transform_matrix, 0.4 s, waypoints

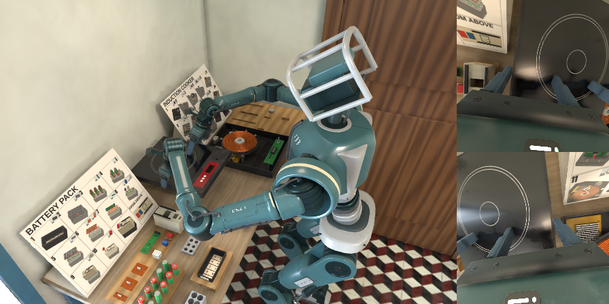R 587 -68 935, 33 18 -92, 5 -98 -17, 82. L 586 126 935, 33 -18 -93, -4 -98 17, 82. Base. Camera -57 912 1856, 34 -69 -64, -91 -41 -4
right matrix: 0.941 0.051 0.335 0.587 -0.011 -0.983 0.181 -0.068 0.339 -0.174 -0.925 0.935; gripper: 0.082
left matrix: 0.942 -0.041 0.333 0.586 0.019 -0.984 -0.176 0.126 0.335 0.172 -0.926 0.935; gripper: 0.082
base: 0.000 0.000 0.000

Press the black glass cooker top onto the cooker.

right matrix: 0.939 0.074 0.335 0.464 0.004 -0.978 0.207 -0.070 0.343 -0.193 -0.919 0.938; gripper: 0.080
left matrix: 0.940 -0.062 0.335 0.463 0.008 -0.979 -0.206 0.101 0.340 0.196 -0.920 0.938; gripper: 0.080
